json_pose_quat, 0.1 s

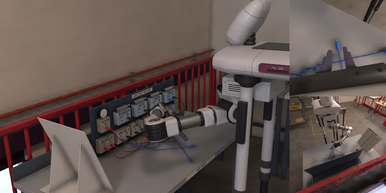R 550 -101 66, -43 -48 -77, -74 67 0, 28. Base. Camera -361 1349 824, 61 -74 -29, -78 -62 -4
{"arm": {"position": [0.550, -0.101, 0.066], "rotation": [0.312, 0.384, -0.858, 0.139], "gripper": 0.028}, "base": [0.000, 0.000, 0.000]}

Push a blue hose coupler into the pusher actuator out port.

{"arm": {"position": [0.540, -0.115, 0.046], "rotation": [0.311, 0.387, -0.856, 0.140]}}
